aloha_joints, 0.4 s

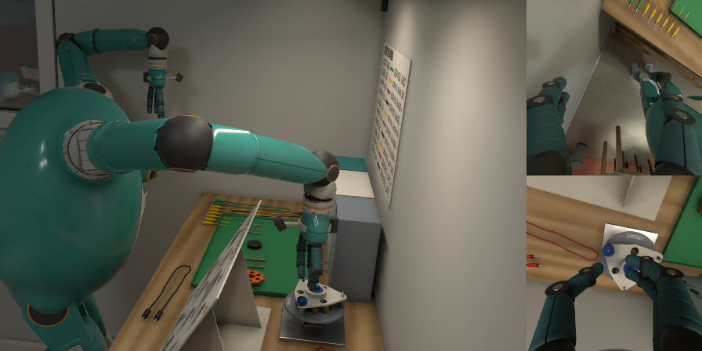R joints 106 98 -105 101 -75 74 122, 421 -463 141, 0 0 -100, 22 98 0, 30, tips 0 -24 146, 12 24 147, -12 23 147. L joints 89 123 -51 132 -55 97 -53, 253 375 299, 0 0 -100, 0 -100 0, 126, tips 0 75 145, 12 -74 147, -12 -74 147. Torso joints 468. Base. Camera -59 -1386 691, 35 88 -31, 94 -34 7
[1.548, 2.141, -0.897, 2.308, -0.968, 1.687, -0.919, 1.00, 0.000, 0.075, 0.145, 0.012, -0.074, 0.147, -0.012, -0.074, 0.147, 1.847, 1.717, -1.824, 1.756, -1.311, 1.286, 2.125, 0.24, 0.000, -0.024, 0.146, 0.012, 0.024, 0.147, -0.012, 0.023, 0.147, 0.468, 0.000, 0.000, 0.000]

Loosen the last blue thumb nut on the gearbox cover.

[1.547, 2.140, -0.897, 2.308, -0.969, 1.687, -0.919, 1.00, 0.000, 0.075, 0.145, 0.012, -0.074, 0.147, -0.012, -0.074, 0.147, 1.800, 1.745, -1.842, 1.786, -1.333, 1.226, 2.149, 0.24, 0.000, -0.024, 0.146, 0.012, 0.024, 0.147, -0.012, 0.024, 0.147, 0.468, 0.000, 0.000, 0.000]
